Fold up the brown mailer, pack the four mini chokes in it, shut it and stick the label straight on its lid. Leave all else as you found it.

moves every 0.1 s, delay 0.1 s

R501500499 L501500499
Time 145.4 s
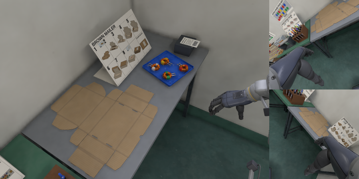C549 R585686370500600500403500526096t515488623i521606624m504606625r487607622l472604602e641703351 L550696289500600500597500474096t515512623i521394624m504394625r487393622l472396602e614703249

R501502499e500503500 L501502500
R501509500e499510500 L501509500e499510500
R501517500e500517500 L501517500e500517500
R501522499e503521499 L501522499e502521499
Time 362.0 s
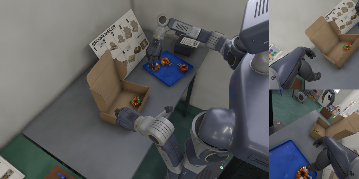C549 R522702480500600499456499410072t515503625i524591625m506590625r490540566l479539559e599668478 L481681362475594523568534435060t515491624i524416625m506415625r490459566l479461560e530714316

R528501541501489500500e497484506
R526508537501490500500e494488504
R523516532501493499500e492491503
R517526525501496499500e491497501
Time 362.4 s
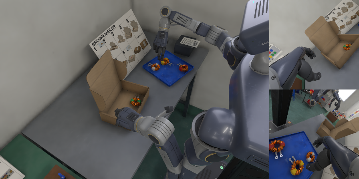C549 R533705498499600499470499405072t515503625i524591625m506590625r490540566l479539559e597663480 L481681362475594523568534435060t515491624i524416625m506415625r490459566l479461560e530714316

R512531517e491503499
R506520507
R502506501
hold
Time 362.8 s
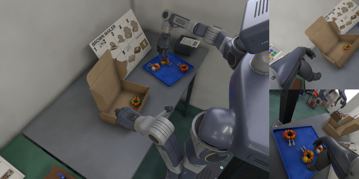C549 R537715505500600499472499404072t515503625i524591625m506590625r490540566l479539559e595664480 L481681362475594523568534435060t515491624i524416625m506415625r490459566l479461560e531714316

hold
hold
hold
R499508499
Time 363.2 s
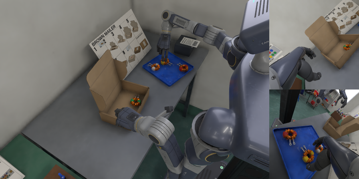C549 R537715505500600500472500404072t515503625i524591625m506590625r490540566l479539559e595664480 L481681362475594523568534435060t515491624i524416625m506415625r490459566l479461560e531714316

R498517499
R498518499
R499514499
R501513498
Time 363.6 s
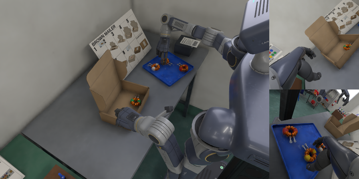C549 R537723505500600500472500404072t515503625i524591625m506590625r490540566l479539559e593667479 L481681362475594523568534435060t515491624i524416625m506415625r490459566l479461560e531714316

R501512498
R500507499
R500501499
hold
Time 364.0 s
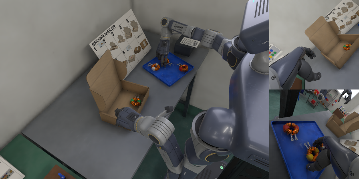C549 R537726505500600500472500404072t515503625i524591625m506590625r490540566l479539559e592668478 L481681362475594523568534435060t515491624i524416625m506415625r490459566l479461560e531714316

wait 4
R500499498
hold
hold
hold
Rt500504500i500495500m500495500
hold
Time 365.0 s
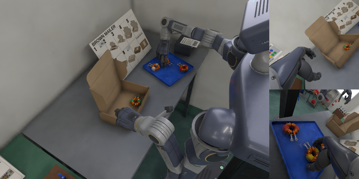C549 R537726505500600500472500404072t515503625i524590625m506590625r490540566l479539559e593668478 L481681362475594523568534435060t515491624i524416625m506415625r490459566l479461560e531714316

Rt500504500i500495500m500495500
Rt500504500i500495500m500495500
Rt500504500i500495500m500495500
Rt500504500i500495500m500495500
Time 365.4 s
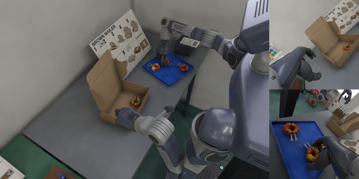C549 R537726505500600500472500404061t515508625i524584625m506584625r490540566l479539559e593668478 L481681362475594523568534435060t515491624i524416625m506415625r490459566l479461560e531714316

Rt500504500i500495500m500495500
Rt500504500i500495500m500498500
Rt500499500i500499500m500501500
Rt501508499i499497499m500496499r500500499
Rt501516498i499493499m500492498r500500497l500500498
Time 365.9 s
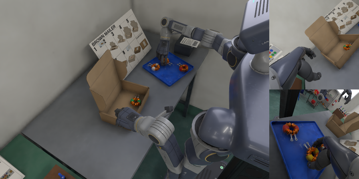C549 R537726505500600500472500404055t515510625i524579626m506581626r490540566l479539559e593668478 L481681362475594523568534435060t515491624i524416625m506415625r490459566l479461560e531714316

Rt501523497i499490499m500489498l501500497
Ri499489499m500490498r500500497
Rt501523496i499487498m500488497r500500497l501501497
hold
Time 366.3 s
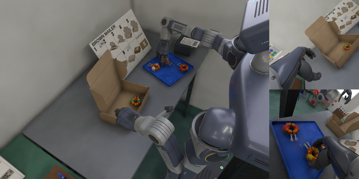C549 R537726505500600500472500404051t515513624i524579625m506579625r491540563l479539556e593668478 L481681362475594523568534435060t515491624i524416625m506415625r490459566l479461560e531714316

Rr500500497l500500498
Rr500500497l500500498
R500495499
R500489499r499501497l500501498
R499476495
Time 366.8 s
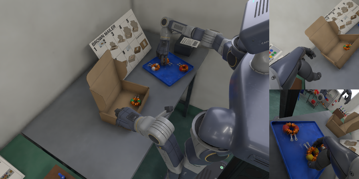C549 R536725505500600500472500404051t515513624i524578625m506579625r491540559l479540553e593667478 L481681362475594523568534435060t515491624i524416625m506415625r490459566l479461560e531714316

R496460490e508488506
R491454482500501500500r500501499l500501499e509488505
R485459474500502500500e506494502
R480470467499505500500e503501500
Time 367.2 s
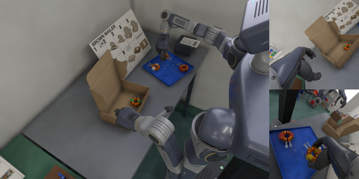C549 R534709500500600500471500404051t515513624i524578625m506579625r490541557l479541552e597664480 L482681362475594523568534435060t515491624i524416625m506415625r490459566l479461560e530714316

R475484461499507500500r500501499l500501499e502508497 L500500499
R473494457500508500500
R474497455500509500500
R475499455499510500500
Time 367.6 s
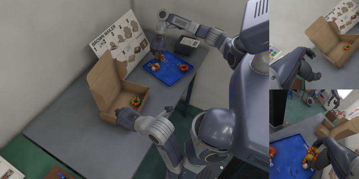C549 R523703482501600500461501408051t515513624i524578625m506579625r490542556l478542551e598669478 L481681362475594523568534435060t515491624i524416625m506415625r490459566l479461560e530714316

R474500455499510501500e495513494
R474500454500509501500e493510495
R474499454500509500500e489508496
R474499454500509500500e486507496
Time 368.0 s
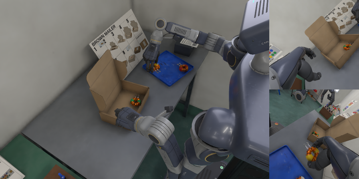C549 R513703461500600500448500415051t515513624i524578625m506579625r490542556l478542551e594674476 L481681362475594523568534435060t515491624i524416625m506415625r490459566l479461560e530714316

R474498455500509501500e484506495
R474498455500509501500e481504495
R474499456500510500500e478502495
R473500456500510500500e475502494
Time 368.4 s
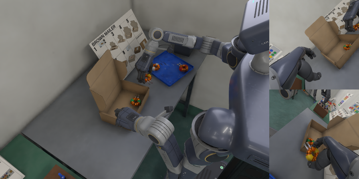C549 R501703441500600500436500423051t515513624i524578625m506579625r490542556l478542551e586675473 L481681362475594523568534435060t515491624i524416625m506415625r490459566l479461560e530714316

R472501457500509501500t503523497r499501500e473500493
R472501457500509501500e471498492
R472500457500509501500e468496490
R473500456500509501500e466496488
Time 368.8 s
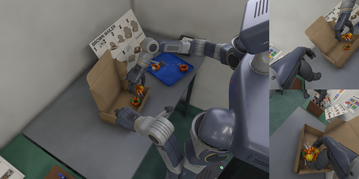C549 R490704422500600500426500433051t516513625i524578625m506578625r490543556l478542551e573675469 L481681362475594523568534435060t515491624i524416625m506415625r490459566l479461560e531714316

R474499457500509500500e465495485
R481499467500507500500e474496487
R492499485500504501500e489498494
R500499497
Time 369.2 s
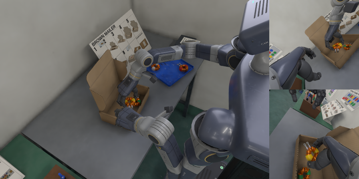C549 R480704405501600500419501442051t516513625i524578625m506578625r489543556l478542551e562673464 L481681362475594523568534435060t515491624i524416625m506415625r490459566l479461560e530714316

hold
R501499501
hold
Rt501523496m500489498
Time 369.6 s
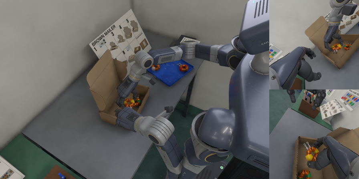C549 R480704405500600500418500442051t516513625i524578625m506578625r489543556l478542551e562673464 L481681362475594523568534435060t515491624i524416625m506415625r490459566l479461560e530714316

hold
hold
R502499501
hold
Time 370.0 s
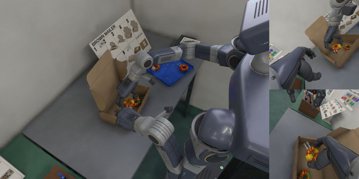C549 R480704405500600500419500442051t516513625i524578625m506578625r489543556l478542551e562673464 L481681362475594523568534435060t515491624i524416625m506415625r490459566l479461560e530714316

hold
hold
R502511500
R502523501
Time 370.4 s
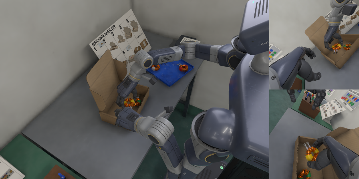C549 R481706405500600500419500442051t516513625i524578625m506578625r489543556l478542551e563674464 L481681362475594523568534435060t515491624i524416625m506415625r490459566l479461560e530714316

R501529501
R501530501
R501529500e506511496
R500525500
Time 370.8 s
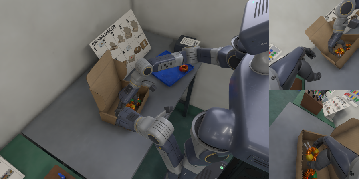C549 R481719406500600500419500442051t516513625i524578625m506578625r489543556l478542551e566680462 L481681362475594523568534435060t515491624i524416625m506415625r490459566l479461560e530714316

R500519500
R501513500t500523496
R501506500
R501501500
